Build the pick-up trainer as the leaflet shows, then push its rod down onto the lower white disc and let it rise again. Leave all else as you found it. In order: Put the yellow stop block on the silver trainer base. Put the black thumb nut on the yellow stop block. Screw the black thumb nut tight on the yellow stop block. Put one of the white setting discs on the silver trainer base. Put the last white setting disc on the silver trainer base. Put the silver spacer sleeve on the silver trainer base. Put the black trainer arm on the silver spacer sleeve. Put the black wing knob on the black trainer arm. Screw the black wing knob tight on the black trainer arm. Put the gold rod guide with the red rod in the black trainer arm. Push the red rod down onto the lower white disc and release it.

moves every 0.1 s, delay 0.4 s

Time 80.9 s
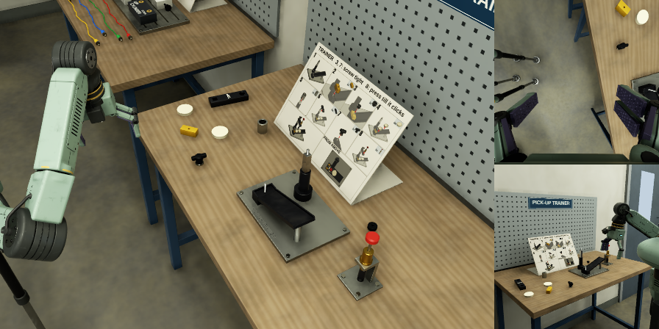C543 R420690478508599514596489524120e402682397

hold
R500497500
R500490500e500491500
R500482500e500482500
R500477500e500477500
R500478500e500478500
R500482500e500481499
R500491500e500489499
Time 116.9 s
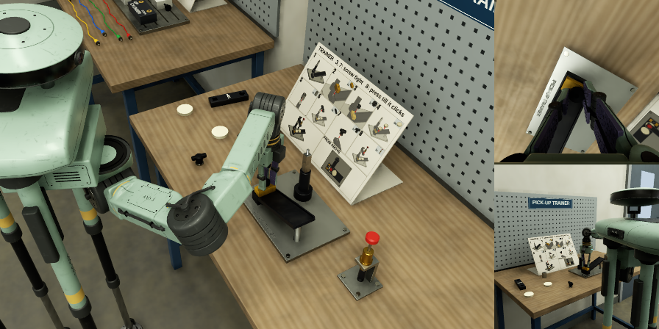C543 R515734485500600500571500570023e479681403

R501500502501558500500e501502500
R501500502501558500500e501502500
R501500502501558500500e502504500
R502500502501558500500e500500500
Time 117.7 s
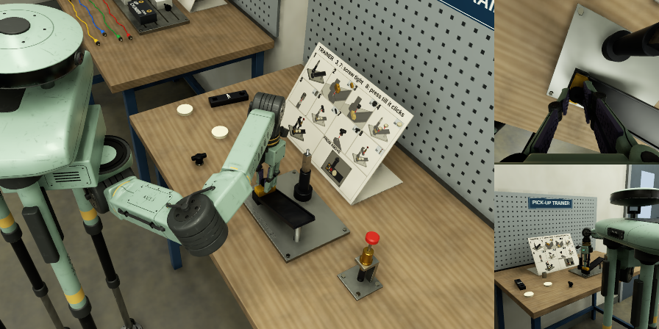C543 R515734486500600500564500423023e479681403

R502500501501558500500e501503499
R502500501500559500500e501501500
R502500500500558500500e499499500
R501500500500558500500e497495500
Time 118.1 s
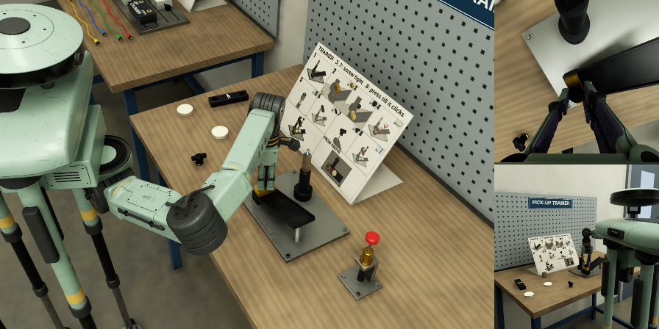C543 R515734486500600500486500401023e479681403

R501500500500559500500e498497499
R501500500500555500515e497494500
R501500500500534500510
R500500500500513500500
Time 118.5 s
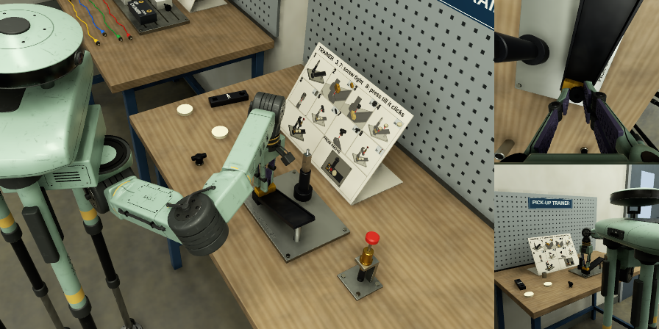C543 R515734486500600500417500444023e479680404

R500500500
R500500500500496500500
R500500500500477500500
R500500500500456500500
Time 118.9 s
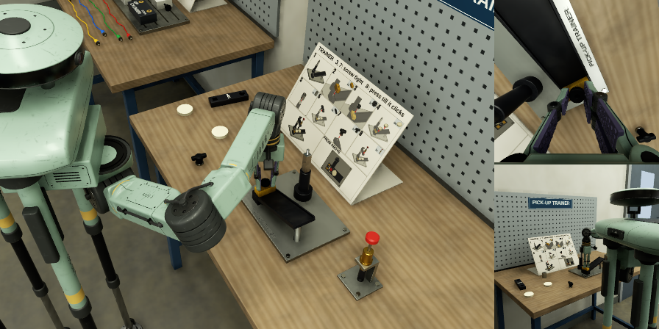C543 R515734486500600500400500503032e478678404

R500500500500445500500e511526497
R500500500500441499500
R500501500500442499500
R500500500500441500500e504509500
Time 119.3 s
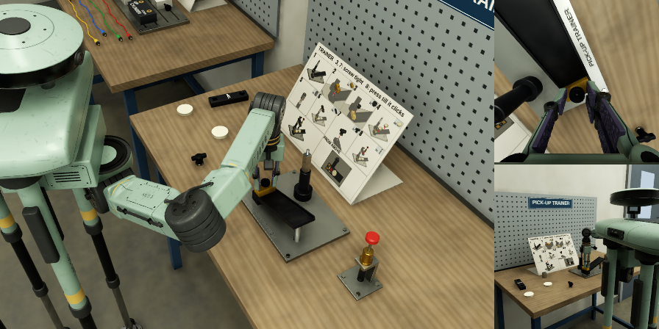C543 R515734486500600500402500483033e480682403

R500500500500441500500e503504502
R500500500500443499500e500500500
R500500500500443499500e500501500
R500500500499442499500e499497500
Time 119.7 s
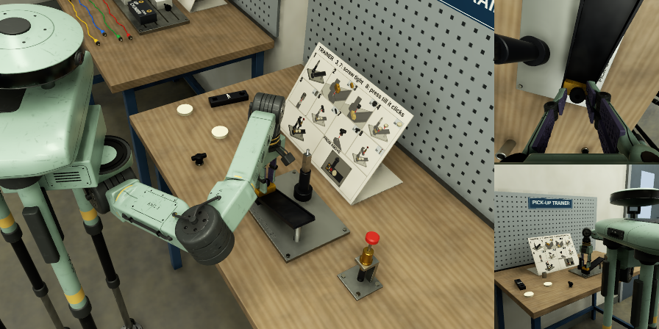C543 R515734486500600501447501415033e483690403

R500500500499441500500e500499500
R500500500500441500500e502503501
R500500500500442500500e500500500
R500500500500441500500e500501499
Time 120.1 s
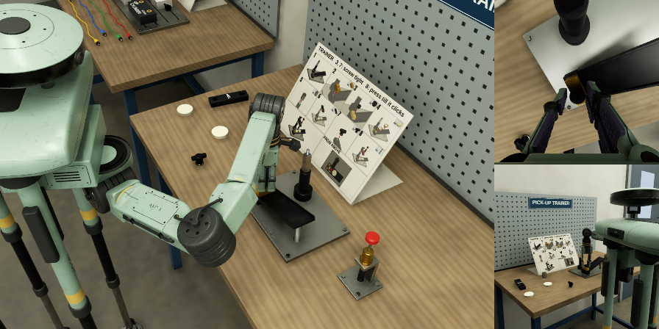C543 R515734486500600500526500403033e483690403

R500500500500441500500e499498500
R500500500500441500500e500500500
R500500500500441499500e498497499
R500500500500441499500
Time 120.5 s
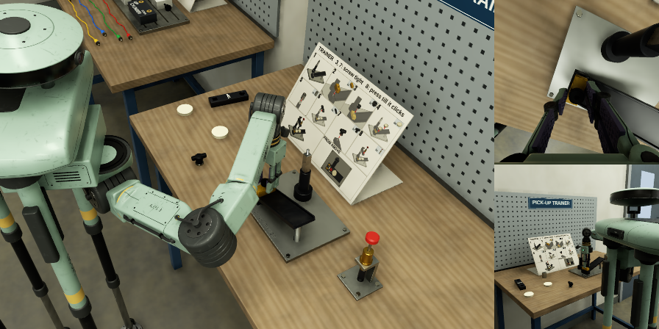C543 R515734486500600500589500454033e483690403

R500500499500442500500e500500500
R500500500500442500500e500500500
R500500500500442499500e498495500
R500500500500441499500e500501500
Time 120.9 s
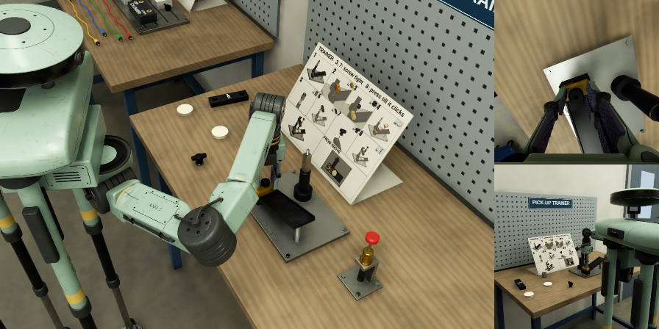C543 R515734486500600500593500536033e483691403

R500500500499442500500e499496500
R500500500500441500500e501501501
R500500500500441500500e500499500
R500500500500441500500e501502500
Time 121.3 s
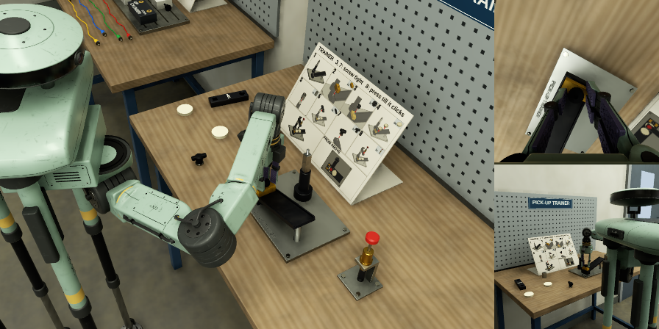C543 R515734486500600500537499593033e483690403

R500500500500441499500
R500500500500446499500
R500500500500465500500
R500500500500486500500
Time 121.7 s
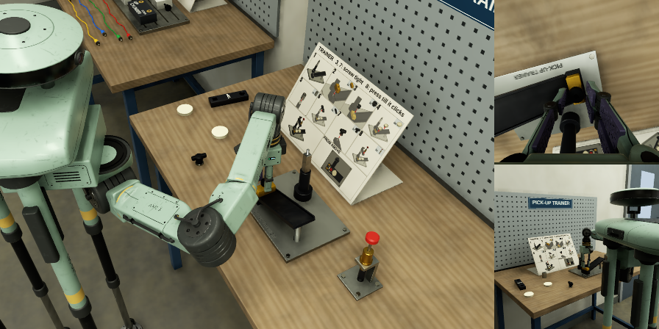C543 R515734486500600500455500589033e483690403

hold
R500500500500500500482
hold
hold
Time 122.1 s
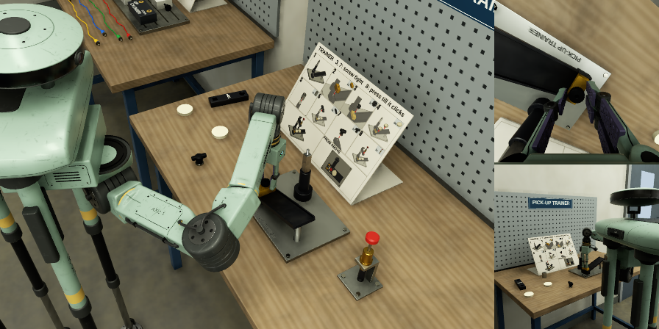C543 R515734486500600500412500547033e485696403

hold
hold
hold
hold
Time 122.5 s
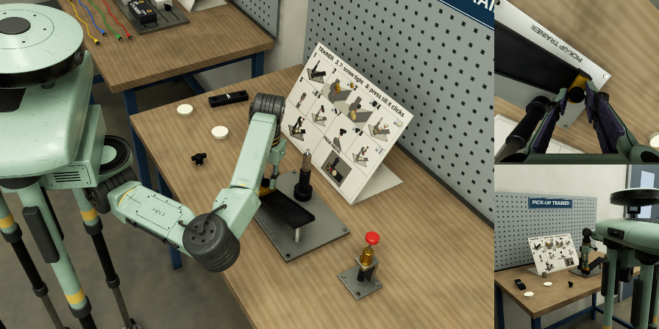C543 R515734486500600501411500546024e485696403

hold
hold
hold
R500500500499523500500
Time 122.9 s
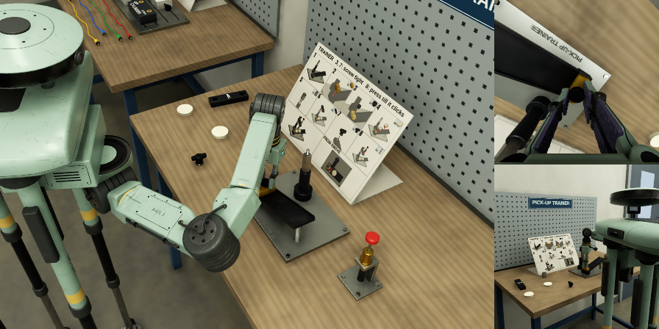C543 R515734486500600501412500547023e485696403

R500500500500546500500e492480499
R500500500500557500500
R500500500500559500500
R500500501500558500500
R500500501500559501500
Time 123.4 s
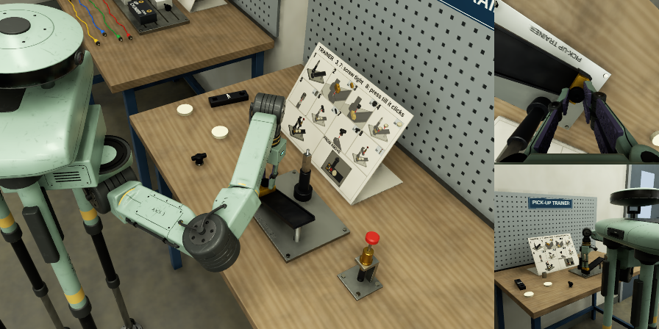C543 R515734486500600500423500564023e484692403

R500500501500558501500e496489501
R500500501500559500500e497492501
R500500501500559500500e501501500
R500500501501558500500e501501501
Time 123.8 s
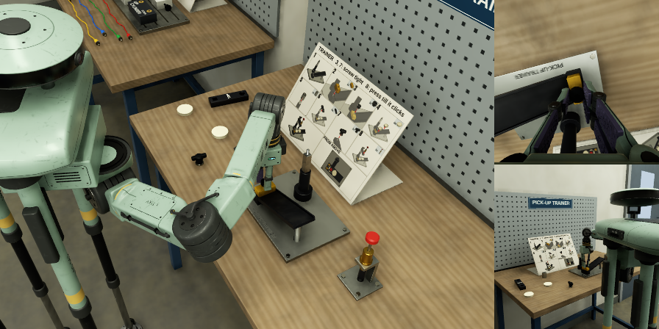C543 R515734486500600500495500600023e480683403

R500500502501559500500e502504500
R500500502501558500500e500499501
R501500502501559500500e501502500
R501500502501559500500e500499500
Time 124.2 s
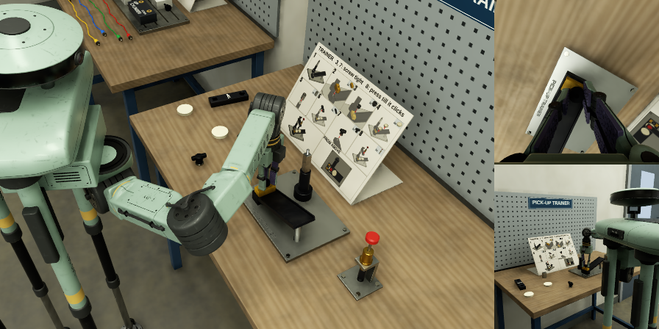C543 R515734485500600500571500570023e479681403

R501500502501558500500e501502500
R501500502501559500500e499498500
R501500502501558500500e500502499
R502500502501559500500e502505499
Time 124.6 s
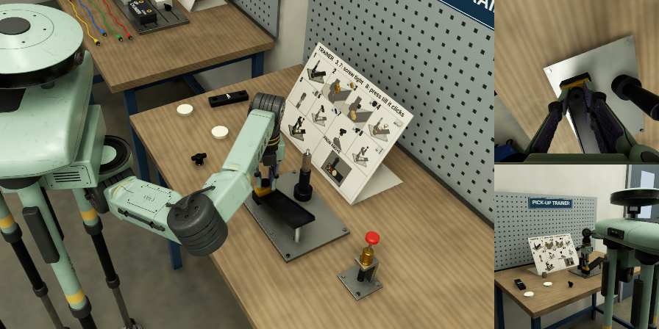C543 R515734485500600499600500495023e479681403

R502500501501558500500e501503500
R502500501501559500500e500502499
R502500501501559500500e499499499
R502500501501558500500e500501499
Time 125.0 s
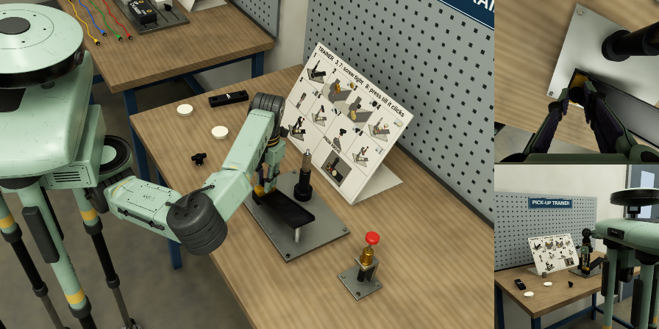C543 R515734486500600499564500423023e479681403

R502500501501559500500e500500500
R502500500501559500500e502506499
R501500500501558500500e499500499
R501500500500558500500e501503499
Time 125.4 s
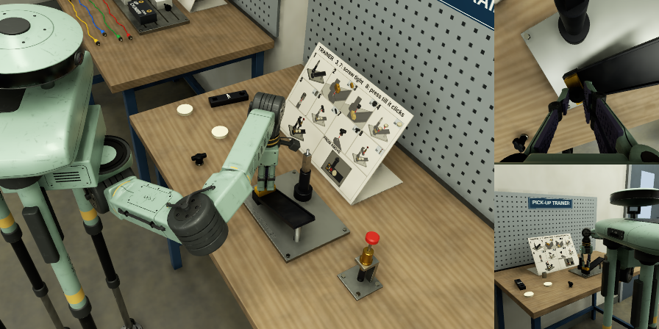C543 R515734486500600500486499401023e479681403

R501500500500558500500e498497500
R501500500500556500515
R501500500500535500510
R500500500500513500500
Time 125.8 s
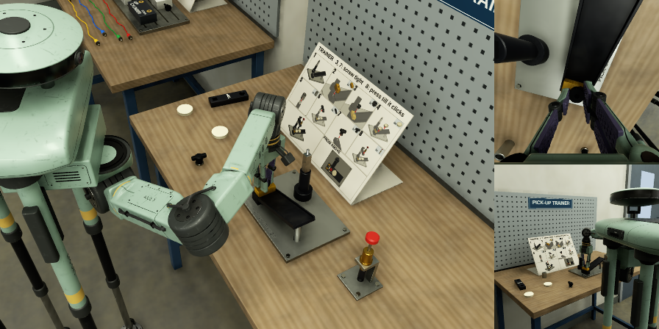C543 R515734486500600500418500443023e479681403

hold
R500500500500496500500
R500500500500477499500
R500500500500456499500e510522497
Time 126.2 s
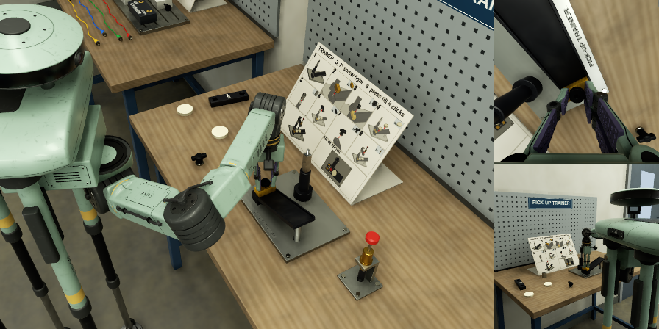C543 R515734486500600500400500503033e478677404

R500500500500444500500
R500500500500441500500
R500501500500442500500
R500500500500442499500e506514501
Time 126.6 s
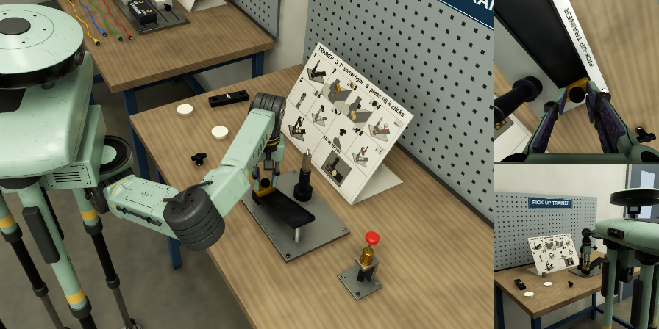C543 R515734486501600500402501483033e479681403

R500500500499442499500e503506501
R500500500499442499500e502503501
R500500500500442500500e500499501
R500500500500441500500e500500500
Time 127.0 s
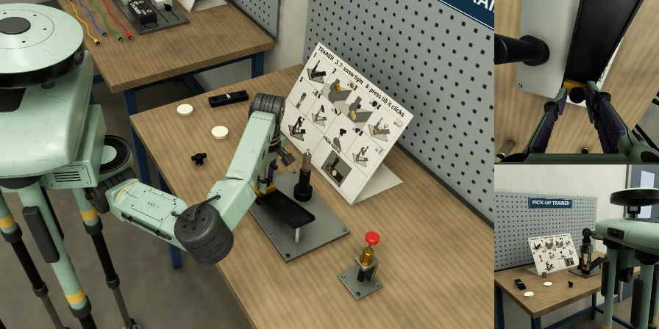C543 R515734486500600501447500415033e483690403

R500500500500442500500e499497500
R500500500500442500500e500500500
R501500500500442499500e499497500
R500500500500443499500
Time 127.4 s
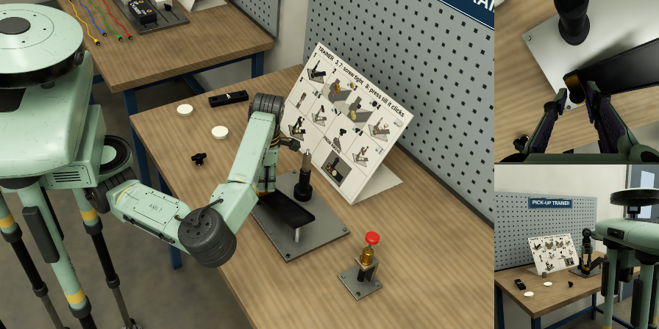C543 R515734486500600500527500404033e483691403

R500500500500442500500e500499500
R500501500500441500500e501501502
R500500500500441499500e498496500
R499500500500442499500e501502501
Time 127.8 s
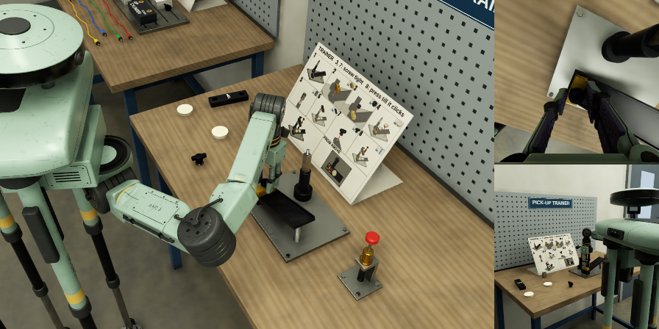C543 R516734486500600500589500454033e483691403

R500499499499442500500e500499500
R500500500500442500500e501501501
R500500500500442500500e499497500
R500500500500442499500e500499501
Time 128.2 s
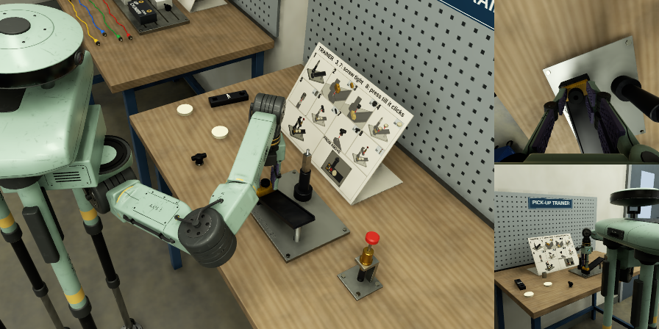C543 R515734486500600500593500536033e483691403

R500500500500441499500e499497500
R500500500500442500500e500500500
R500500500500443500500e502503501
R500500500500441500500e500501500
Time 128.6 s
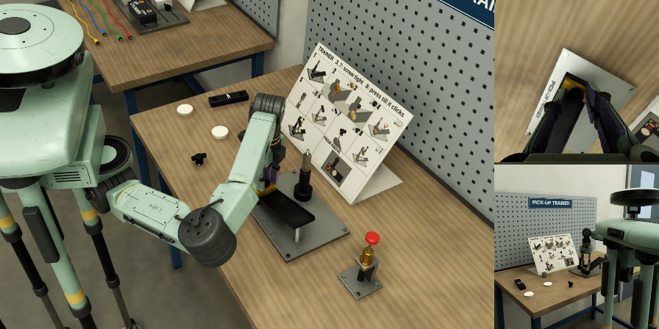C543 R515734486500600500536500593033e483690403

R500500500500442499500
R500500500500445499500
R500500500500466500500e504509501
R500501500499487500500
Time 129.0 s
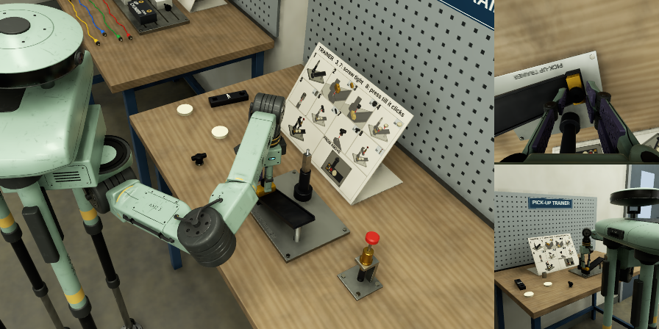C543 R515734486500600500456499590033e483691403

R500500500
R500500500500500500482
hold
R500500500
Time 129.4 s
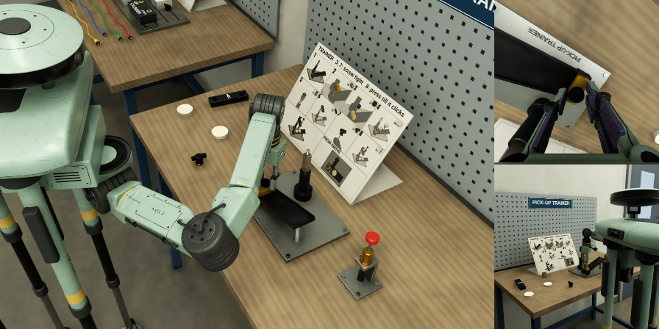C543 R515734486500600500412500547033e485694403

hold
hold
hold
hold
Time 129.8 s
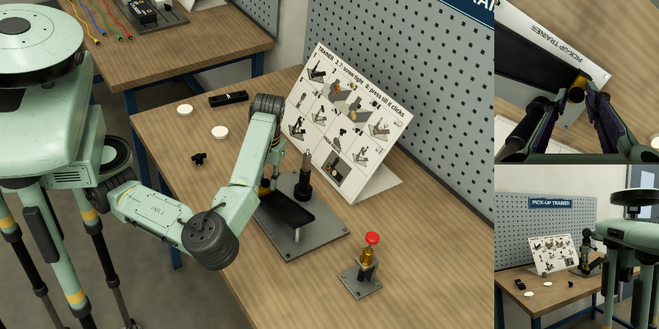C543 R515734486500600500412500547026e485694403

hold
hold
hold
R500500500500523500500
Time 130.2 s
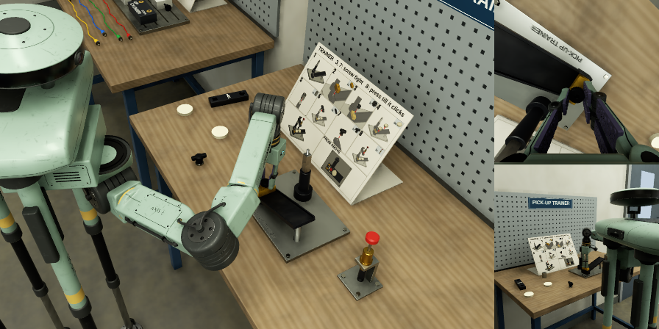C543 R515734486500600500412500547023e485694403

R500500500500546500500
R500500500500558500500
R500500501500558500500
R500500501500558500500
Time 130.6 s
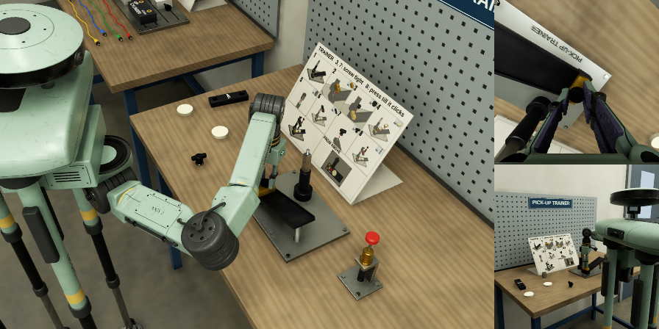C543 R515734486500600500417500556023e484693403

R500500501501558500500
R500500501501558500500e495490500
R500500501501559500500e498495501
R500500501501559500500e501501501
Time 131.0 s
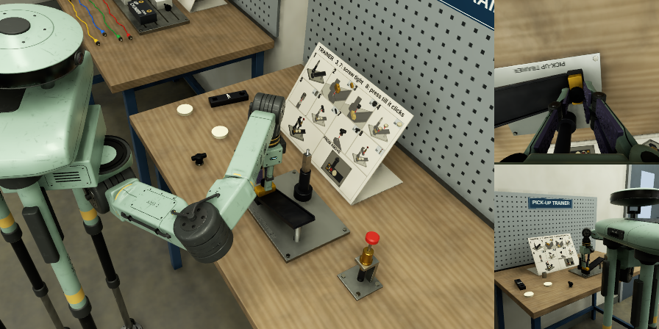C543 R515734486500600500485500599023e481684403

R500500501501558500500e499499500
R500500501501557500500e501502500
R501500502501558500500e502505499
R501500502501558500500e501503499
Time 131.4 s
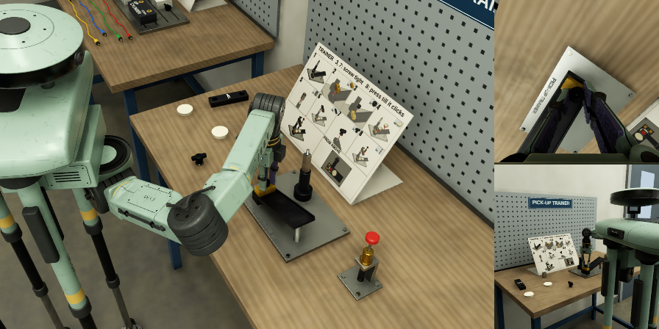C543 R515734486500600499564500577023e479681403

R501500502501559500500e500502499
R501500501501559500500e499499499
R501500501501559500500e500501499
R501500501501557500500e499500499
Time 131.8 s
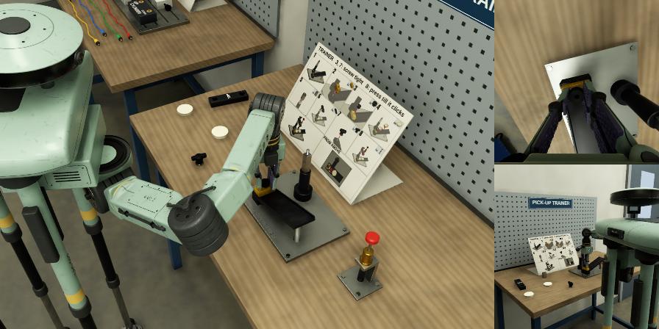C543 R515734486500600499600500506023e480681403

R501500501501558500500e502506499
R501500501501559500500e500500500
R501500501501559500500e501503499
R501500501501558500500e498498500
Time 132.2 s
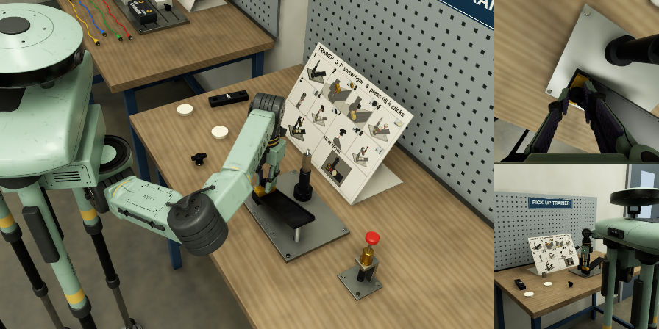C543 R515734486500600499572500430023e479681403

R501500501501558500500e500503499
R501500501501559500500e500502499
R501500500501559500500e502505499
R501500500501559500500e499500499
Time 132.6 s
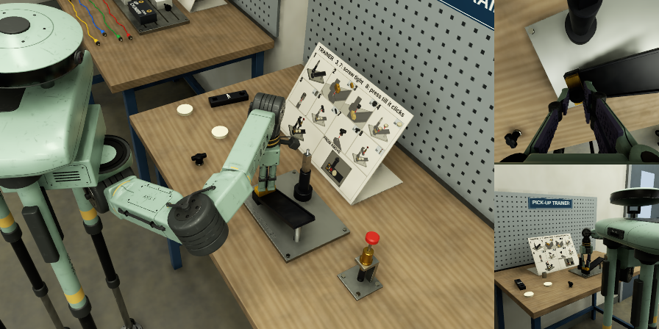C543 R515734486500600500496500400023e479681403

R501500500500558500500e500501499
R501500500500559500500
R501500500500554500515e493485502
R501500500500535500510
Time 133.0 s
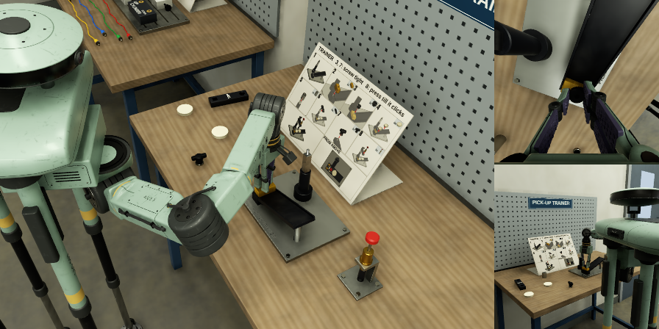C543 R515735486500600500424500435023e480682403

R500500500500515500500
R500500500
R500500500500496500500
R500500500500477500500
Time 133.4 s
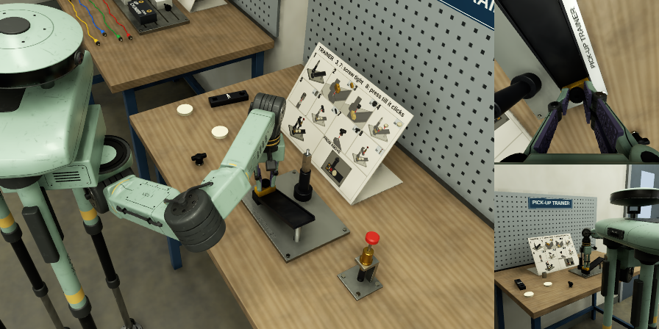C543 R515735486500600500400500501029e478677404

R500500500500455500500
R500500500500444499500e511526497
R500501500500441499500
R500501500500443500500
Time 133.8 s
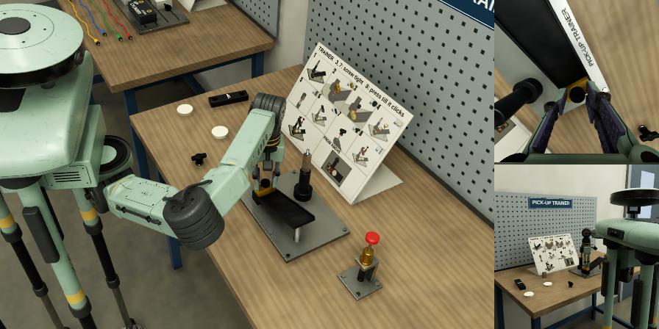C543 R515735486500600500400500491033e478678404

R500500500500442500500
R500500500500441500500e503506501
R500500500499442499500
R500499500499442499500e499497499
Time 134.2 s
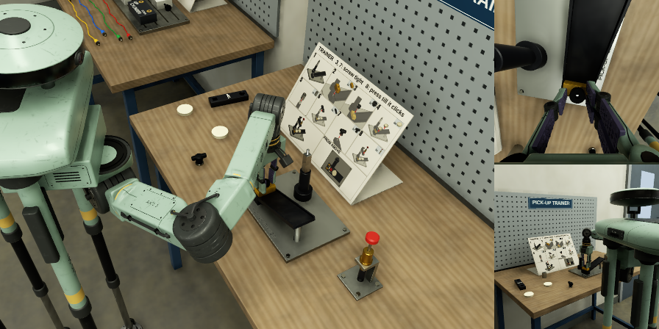C543 R516735486500600501438501422033e482688403

R499500500500442500500e500501499
R500500500500442500500e498496499
R500500500500441500500e500500500
R500500500500442499500e498495500
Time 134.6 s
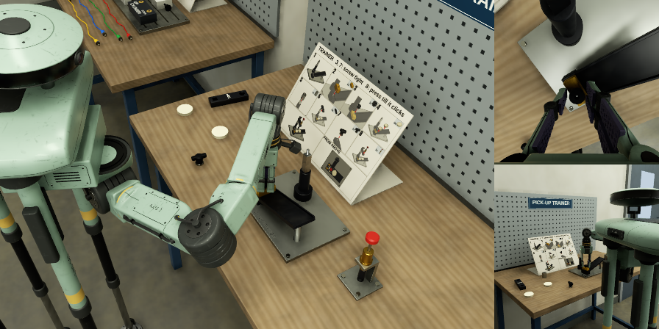C543 R515735486500600500517500401033e484691403

R500500500500442499500
R500500500500441500500e500500500
R500501500500442500500e500501500
R500500500500442500500e498495500
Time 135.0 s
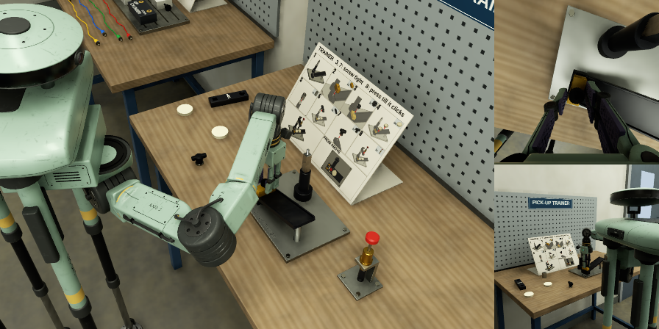C543 R515735486500600500584500445033e483690403

R500500500500442499500e500499501
R500500500500442499500e501503500
R500500500500442500500e501502500
R500500500499441500500e501500501
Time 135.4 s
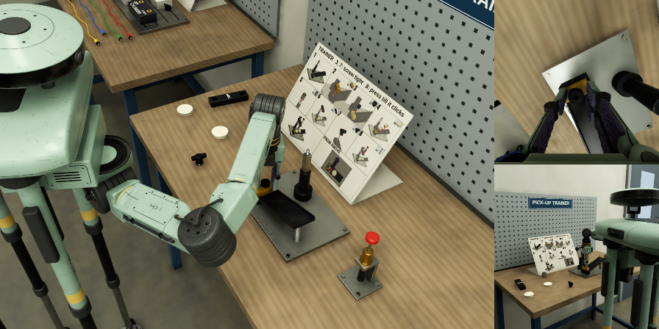C543 R515735486500600500597500526033e483690403

R500500500499442499500e499496500
R500500500500441499500
R500499499500442500500e499499499
R500500500500442500500e500501500
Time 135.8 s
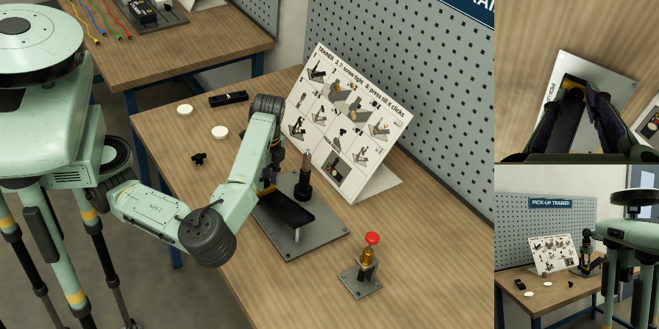C543 R515735486500600500547500588033e483691403

R500500500500441500500
R500500500500442500500
R501501500500446500500
R500501500500465499500
